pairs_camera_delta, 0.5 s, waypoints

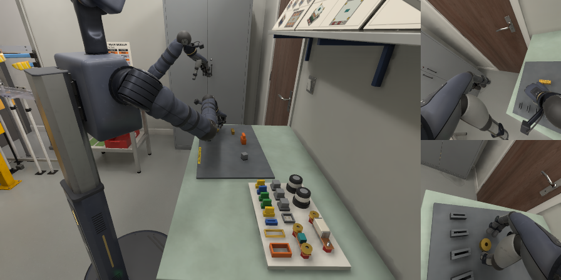R 40 -79 1335, 0 89 45, 59 -37 72, 40, tips 15 20 124, 24 74 125, 6 75 125, -10 40 66, -22 39 59. L -49 -359 1219, 0 89 45, -69 33 -65, 96, tips 15 12 123, 21 -106 124, 4 -106 125, -13 -107 122, -28 -104 102. Base. Camera 572, 0 -89 -45

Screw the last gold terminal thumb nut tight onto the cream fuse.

R: position x=+0 y=+12 z=+6 rotation rx=+0.1 ry=+1.0 rz=+0.6 grip=-1 thumb thumb_x=+0 thumb_y=+0 thumb_z=+0 index index_x=+1 index_y=+1 index_z=+0 middle middle_x=+0 middle_y=+0 middle_z=+0 ring ring_x=+0 ring_y=+0 ring_z=+0 little little_x=+0 little_y=+0 little_z=+0 | L: position x=+0 y=+0 z=+0 rotation rx=+0.1 ry=+0.0 rz=-0.1 | base forward=+0 left=+0 turn_left=+0.0
